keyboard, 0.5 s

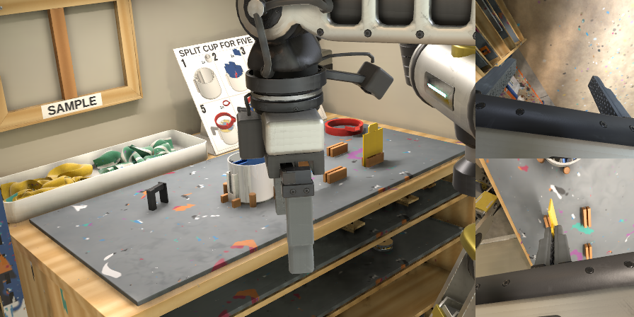R 120 334 1242, 0 100 0, -65 0 76, 2. L 34 258 522, 0 100 0, 4 0 -100, 110. Base. Camera 1377, -2 33 94, 100 7 0

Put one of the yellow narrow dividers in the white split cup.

R> a103 r25 s22 e1 x2
